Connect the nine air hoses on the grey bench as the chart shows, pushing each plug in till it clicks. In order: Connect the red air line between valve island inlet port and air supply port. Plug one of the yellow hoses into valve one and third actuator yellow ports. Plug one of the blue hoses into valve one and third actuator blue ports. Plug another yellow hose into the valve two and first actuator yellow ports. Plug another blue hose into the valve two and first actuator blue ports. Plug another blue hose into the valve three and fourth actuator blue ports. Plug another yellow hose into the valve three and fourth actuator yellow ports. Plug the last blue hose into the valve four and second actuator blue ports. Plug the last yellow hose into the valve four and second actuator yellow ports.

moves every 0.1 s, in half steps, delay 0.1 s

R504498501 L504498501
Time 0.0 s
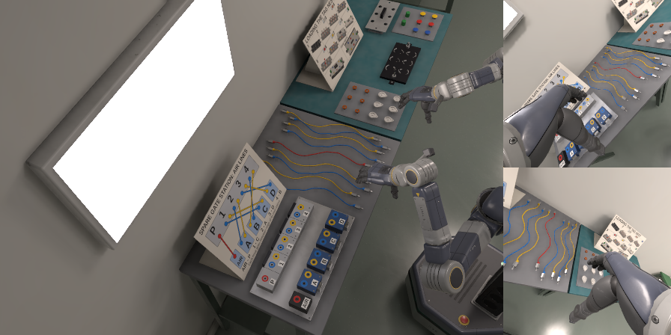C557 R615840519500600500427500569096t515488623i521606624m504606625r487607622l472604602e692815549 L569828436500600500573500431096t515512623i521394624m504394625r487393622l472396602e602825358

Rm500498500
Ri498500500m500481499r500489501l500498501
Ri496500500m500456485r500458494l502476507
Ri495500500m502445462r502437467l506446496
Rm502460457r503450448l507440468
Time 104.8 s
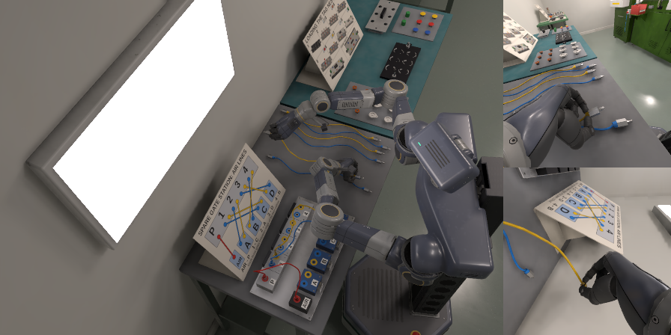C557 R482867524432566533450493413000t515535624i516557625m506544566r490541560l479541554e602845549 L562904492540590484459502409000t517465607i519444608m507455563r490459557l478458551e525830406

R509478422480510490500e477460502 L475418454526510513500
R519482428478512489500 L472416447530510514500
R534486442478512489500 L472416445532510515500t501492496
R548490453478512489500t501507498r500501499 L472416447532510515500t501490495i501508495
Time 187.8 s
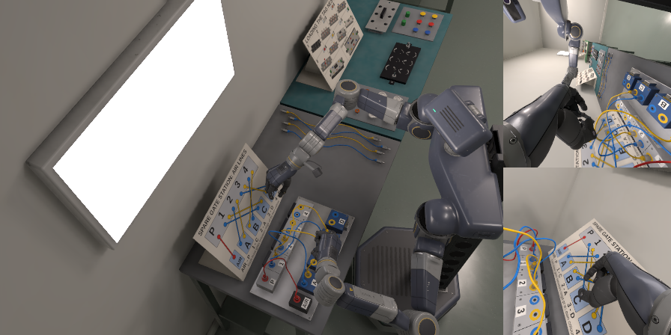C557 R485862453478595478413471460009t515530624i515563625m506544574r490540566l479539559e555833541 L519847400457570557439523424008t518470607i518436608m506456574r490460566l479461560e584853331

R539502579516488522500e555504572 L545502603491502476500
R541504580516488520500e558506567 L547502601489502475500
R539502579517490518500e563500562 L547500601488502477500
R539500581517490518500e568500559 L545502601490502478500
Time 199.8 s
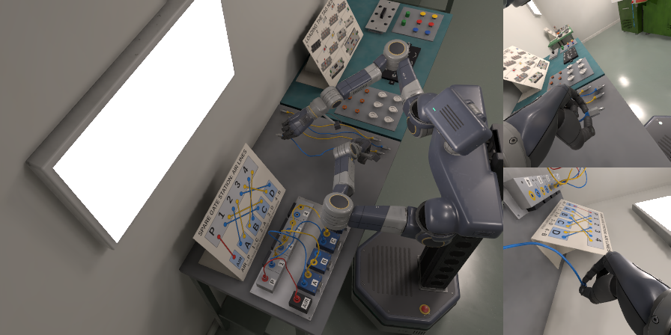C557 R495866521434573517450475417000t515536625i516557626m506545565r490542558l478541552e605822576 L574893508522597502458512410001t517465606i519444608m506455563r490458556l478458551e533825412

R529506426470506488500 L486454458525514526500t501493497i501507497
R523504425470508486500 L484456458525512526500
R509502422471510482500 L482458458525512526500
R492500419469508480500 L480464457525512526500
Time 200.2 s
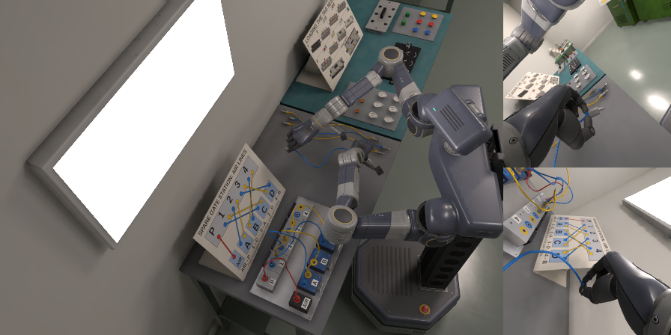C557 R500867503443582502442461429000t515536625i516557626m506545565r490542558l478541552e601830576 L570882499501597522445519418000t518465606i519445608m506455563r490457556l478458551e534818397

R475496420470510478500e424522471 L480472455524510523500e509516424
R469494418472510476500e418510461 L479480453524510523500e512530421
R468492418475510474500e419506455 L477490451524510523500e516544420
R467490420475512474500e422502450 L475496452522508521500e520554418
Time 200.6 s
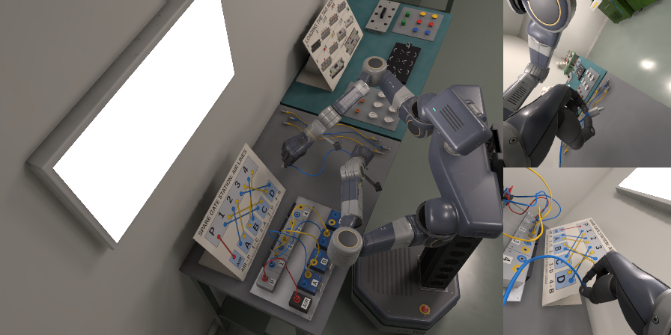C557 R495867485458590487430459442000t515536625i516557626m506545565r490542558l478541552e585835570 L564876490486590540435523427000t518465606i519445608m506455563r490457556l478458551e536820380

R469488420477512473500 L475498452522506521500e528562420
R469486420479512473500 L475498452522506521500
R471486419479512473500 L475498454520506520500
R471486419479512471500e438496432 L475498454520504520500
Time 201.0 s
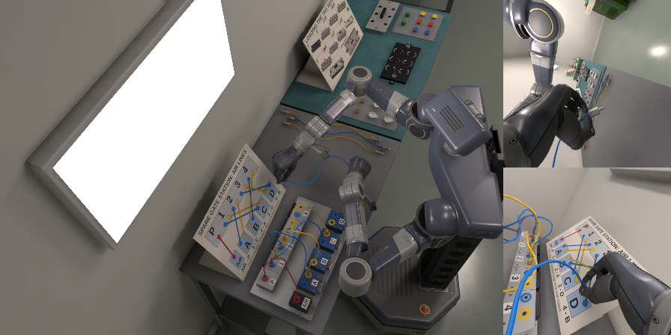C557 R489866470474593475418465454000t515536625i516557626m506545565r490542558l478541552e569835559 L558876481477581554429524434000t518465606i519445608m506455563r490457556l478458551e542833362

R473492423480514469500e443494429 L474498456520504522500
R475502430481516472500e452500433 L474496456522504523500
R480518439481516472500e461508441 L475496454522502523500
R486534450481514472500 L473494454522502523500
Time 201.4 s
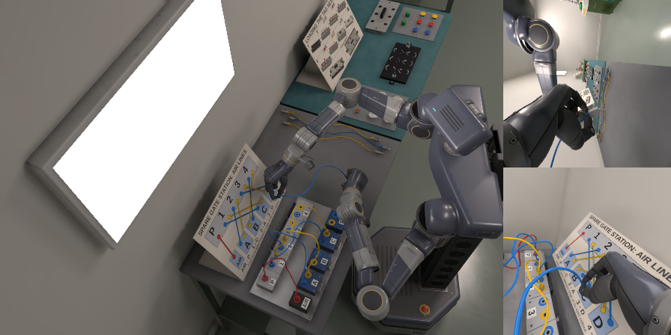C557 R484864452492593463408479468000t515536625i516557626m506545565r490542558l478541552e557834544 L552874472467566567423522440000t518465606i519445608m506455563r490457556l478458551e555849348

R489554463481516472500 L471492453522502525500
R497564473482516476500 L469494451522502525500t501491496i502508496
R509564477484512480500 L469496449521502527500t501492496
R523550478486510487500i502491497m500499501r500500501l501500501 L471500451522504525500t501490495i502509495
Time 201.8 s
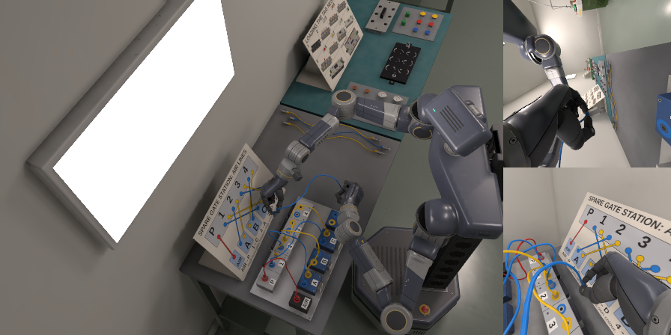C557 R481875442506587451402496480000t515536625i516557626m506545565r490542558l478541552e553841535 L545872461457546578419518445000t518465606i519445608m506455563r490457556l478458551e574867341

R535532477491506494500e504516503 L474508458518504522500t501489494i501510494
R541518478496504497500e503504505 L480516467513504517500t501487493i501511493
R543506480e502502502 L486520479510502512500t502486493i501512493
R536500485e502500502 L492518490505502507500t501490495i501508495l500500499
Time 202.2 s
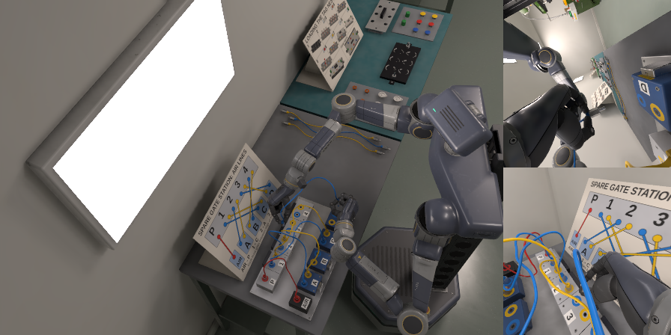C557 R489883436509583444401501486000t515535625i517556626m506544566r490542559l479541553e553846535 L538874451453526584415511449000t517465606i519446608m506455563r490457556l478458551e588879342

R524498493e500494502 L498514498t501493497i501506497
R513498496 L502510500
hold
hold
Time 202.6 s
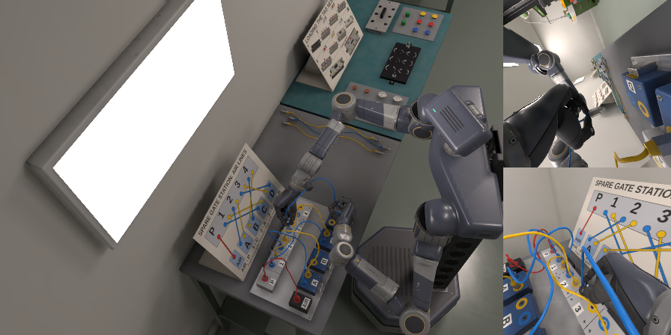C557 R493883434509583444401501486000t515535625i517556626m506544566r490542559l479541553e553845536 L538876451453524585414510450000t517465607i519445608m506455563r490457556l478458550e590882344

hold
hold
hold
R503500505 L503500505
hold
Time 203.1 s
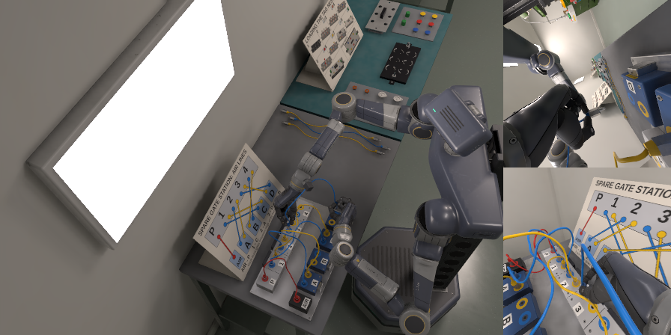C557 R493883434509583444401501486000t515535625i517556626m506544566r490542559l479541553e553845536 L538876451453524585414510450000t517465607i519445608m506455563r490457556l478459550e590882344

hold
hold
R502506502500500498500 L504510501502500502500
R502512502 L504522503
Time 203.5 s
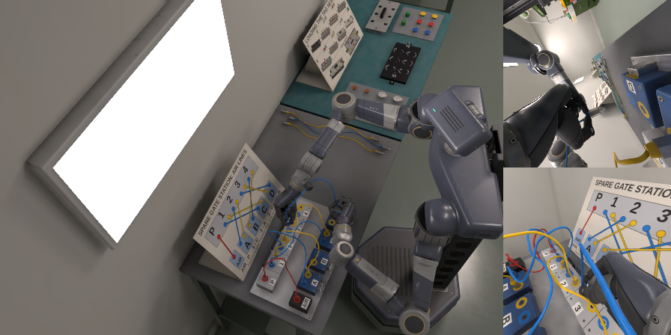C557 R493884435509583444401502486000t515535625i517556626m506544566r490542559l479541553e553845536 L538877451453524585414510450000t517465607i519445608m506455563r490457556l478459550e590882344

R502516502 L502532502503500505500
R502516502 L502540502503500507500
R504512503 L502538500
R504506501 L504530501500500502500
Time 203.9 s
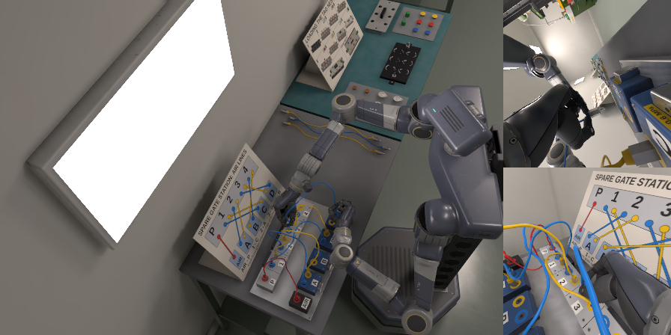C557 R493887435510583445401503486000t515535625i517556626m506544566r490542559l479541553e554847536 L538883451453521586414509450000t517465607i519445608m506455563r490457556l478458550e594886346

R502500500 L504520501
L502512500
hold
hold
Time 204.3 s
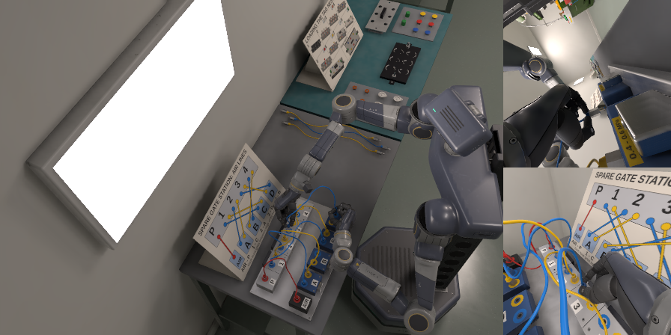C557 R493888435510583445401503486000t515535625i517556626m506544566r490542559l479541553e554848536 L538888451452520586414508450000t517465607i519445608m506455563r490457556l478458550e596888347

hold
hold
hold
R504502501502500498500 L502502502
R504506501 L502504502500500502500
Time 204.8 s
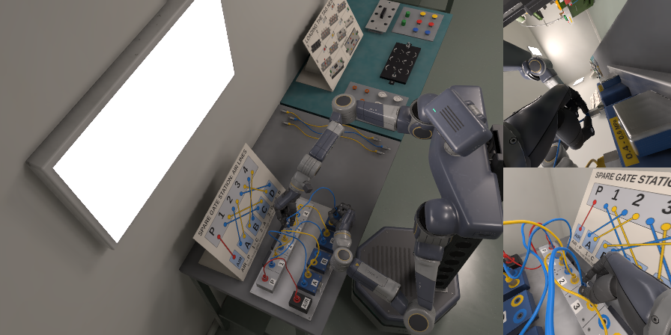C557 R493888435510583445401503486000t515535625i517556626m506544566r490542559l479541553e554848536 L538888451452520586414508450000t517465607i519445608m506455563r490457556l478458550e596888347

R502508500 L502508500
R502508500 L500510500
R502508502t501509497 L500512500
R502508502t500510497i501490497m500501499r500500499 L500514500
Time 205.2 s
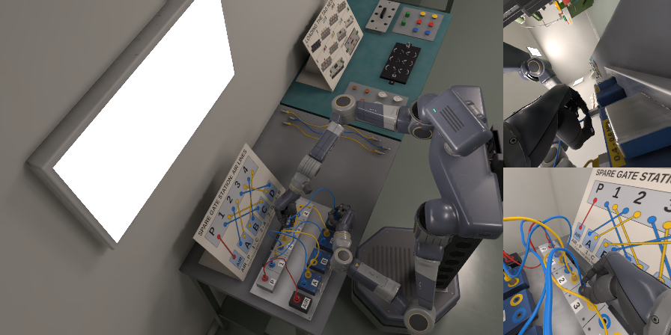C557 R493889435511583445401503486000t515535625i517556626m506544566r490542559l479541553e554848535 L538890451452520585414507450000t517465607i519445608m506455563r490457556l478458550e596888348

Rt500512496i501489496m500501498r500500498l500500499 L498516500t502491496i502508496e504508509
Rt500513496i501487495l500500498 L496516499t503490495i502510494
Rt501514496i502486495m500500498 Lt503489494i502511493
Rt501516495i503485495r499501499 L498512498t503487493i502513492
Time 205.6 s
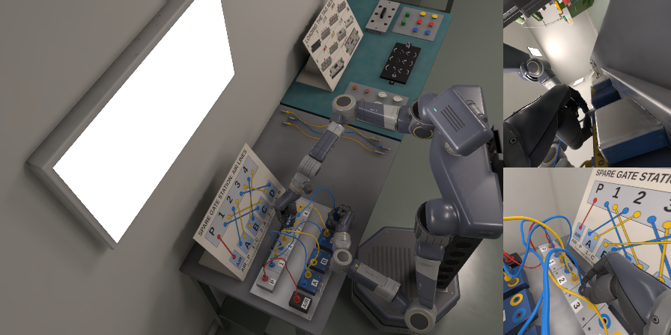C557 R493889435510583445401503486000t516536625i516556626m506545565r490542558l479541553e554848535 L538892451452519586414507450000t516464606i519445608m506455563r490457556l478459550e597889349

Lt504486492i503514491
R500508500t501515495r500501499
Lt504486492
hold
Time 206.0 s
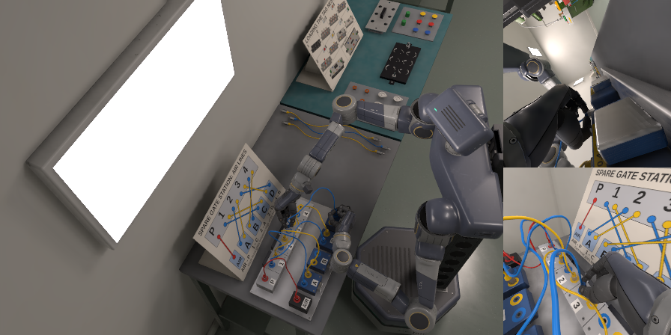C557 R493889435510583445401503486000t516536625i518556626m507545563r490543556l478541551e554848535 L538892451452520586414508450000t515464606i519445608m506455563r490457556l478458550e597889349

hold
R502506502
R502502502
R502498500
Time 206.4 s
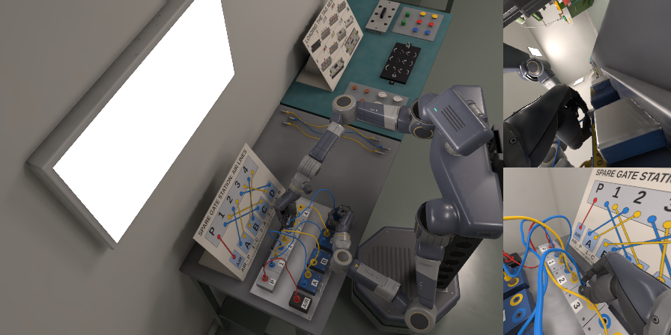C557 R493889435510583445401503486000t516536625i518556626m507545563r490543556l478541551e554848535 L538892451452520586414507450000t515464606i519445608m506455563r490457556l478458550e597889349

R502494500
R502490500
R502488500t501511497i500488496l500501500
R502494500t501508498i499492497
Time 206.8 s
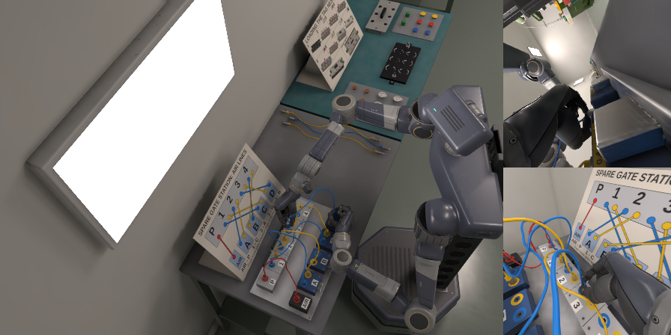C557 R493888435511583446401503486000t515536625i518556626m507545563r490543556l478541551e554848535 L537892451452520586414508450000t515464606i519445608m506455563r490457556l478459550e597889349

R500502500m500500501r500499501l500500501
Ri501491497m500500502r500499502
Rl501499502
hold
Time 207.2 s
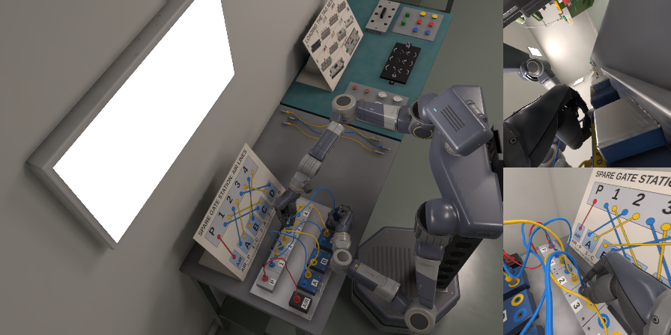C557 R493888435511583446401503486000t514535625i516556626m507545564r490542557l478542552e554848535 L538892451452520586414508450000t515464606i519445608m506455563r490457556l478458550e597889349

hold
hold
hold
hold
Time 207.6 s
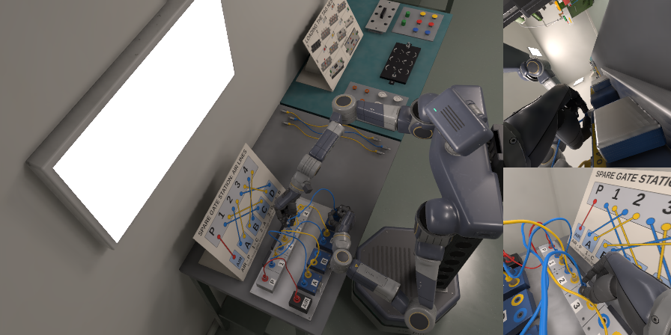C557 R493888435511583446401503486000t514535625i516556626m507545565r490542558l479541553e554848535 L538892451452520586414508450000t515464606i519445608m506455563r490457556l478458550e597889349

hold
R500498498
R500496498498500500500
R500496498496500499500
hold
R500500500
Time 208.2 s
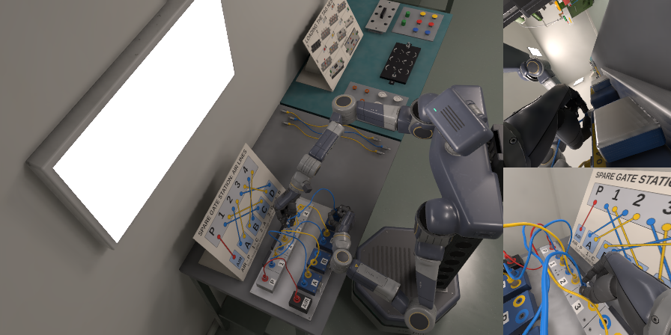C557 R493887435511582444401504486000t514535625i516556626m507545565r490542558l479541553e554848535 L538892451452520586414508450000t515464606i519445608m506455563r490457556l478459550e597889349

hold
R502502498
hold
R502500500
hold
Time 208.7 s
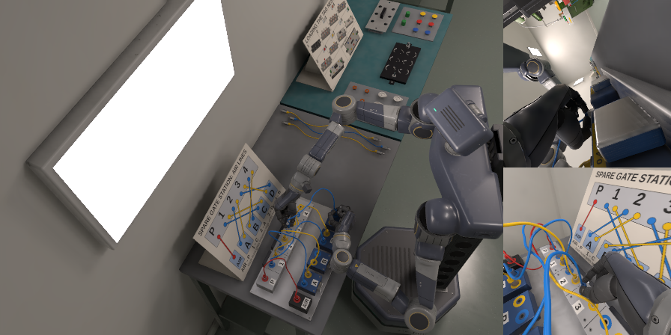C557 R493888434511582444401504486000t514535625i516556626m507545565r490542558l479541553e554848535 L537892451452520586414508450000t515464606i519445608m506455563r490457556l478458550e597889349

hold
R502502502498500500500
R502504502
R502506502e500500500
R502508500e500498500
R500506500
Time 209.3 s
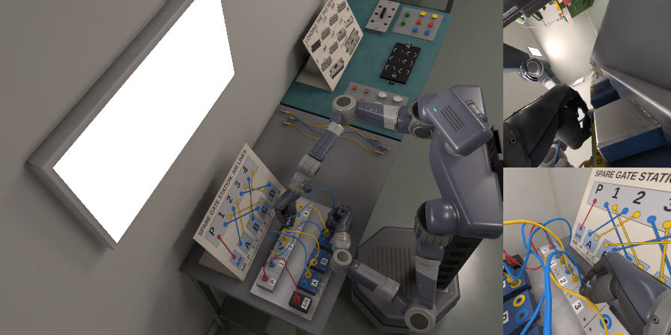C557 R493889435511582443401504486000t514535625i516556626m507545565r490542558l479541553e554849536 L537892451452520586414508450000t515464606i519445608m506455563r490457556l478458550e597889349

R500504500
hold
hold
R502510502t501511497i501489497
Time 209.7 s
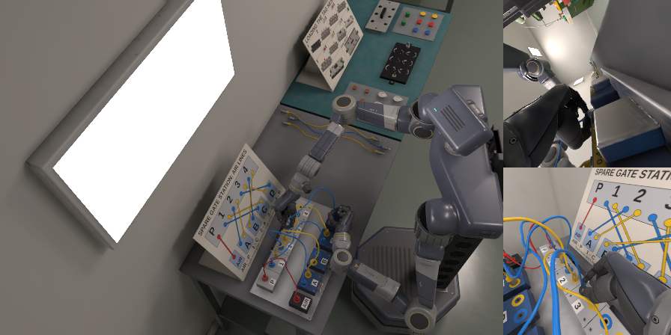C557 R493889435511582443401504486000t515535625i516556626m507545565r490542558l479541553e554849535 L538892451452520586414507450000t515464606i519445608m506455563r490457556l478459550e597889349

R504518503t501512496i501488496r500500499l500500499
R504520503t501514496i502486495m500500499r500500498
R504520503t501515495i503485494m500500498l500501498
R502518502t501517495i503484494r499501499
